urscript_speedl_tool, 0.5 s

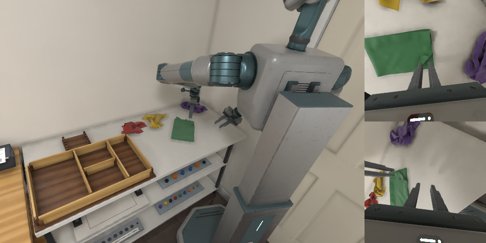R 355 776 1161, -42 82 39, 80 54 -27, 34. L 160 792 1265, 0 100 0, 6 0 100, 17. Base. Camera 855, 7 56 83, 99 -12 0

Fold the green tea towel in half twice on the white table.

speedl(in_tool([0.000, 0.000, 0.000, 0.00, 0.00, 0.00]), a=5) # right
rq_move(187) # right
speedl(in_tool([0.010, -0.019, 0.009, 0.00, 0.00, 0.66]), a=5) # left
rq_move(206) # left
set_base([0.000, 0.000, 0.000])
